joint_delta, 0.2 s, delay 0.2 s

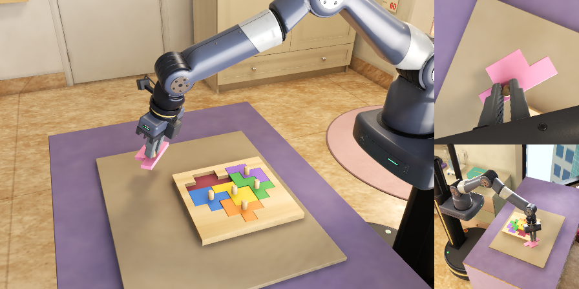R joints 5 64 47 -17 56 53, 728 -107 90, 23 -26 -94, -76 -65 0, 12. Torso joints 505. Base. Camera 868 702 621, -30 -79 -54, -94 35 0

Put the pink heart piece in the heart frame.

R435469564450601906488 B500500500
